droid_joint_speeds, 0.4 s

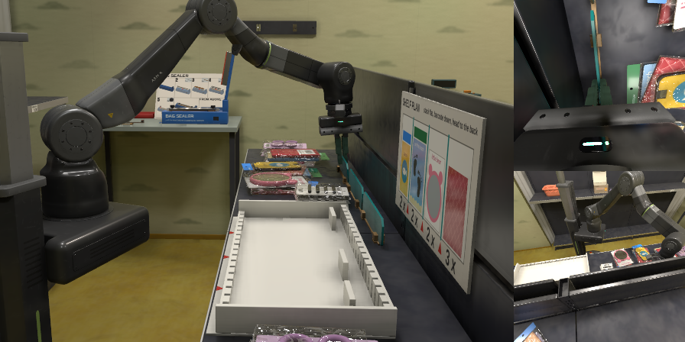R joints 38 58 49 -3 67 -59, 556 -489 46, 4 -9 -99, -37 92 -10, 3. Torso joints 479. Base. Camera -909 -870 342, 90 39 -22, 40 -92 0

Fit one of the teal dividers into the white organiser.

[0.00, -0.03, -0.01, 0.00, 0.04, 0.00, 0.96, 0.000, 0.000, 0.000, 0.000]
